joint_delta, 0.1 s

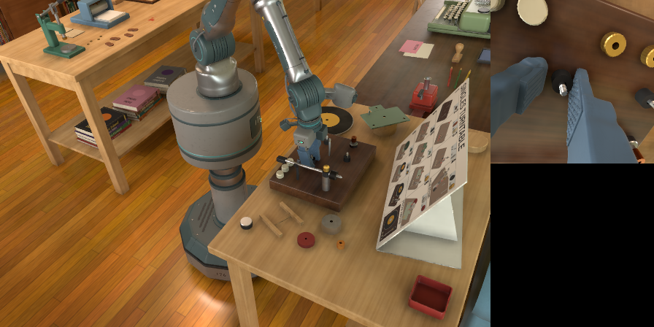R joints 45 34 108 13 43 -36, 418 -327 53, 5 17 -98, 32 93 18, 26. Torso joints 133. Base. Camera 540 -1332 876, -25 73 -63, 97 24 -10

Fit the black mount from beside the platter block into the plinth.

R499495500499504503504 B500500500
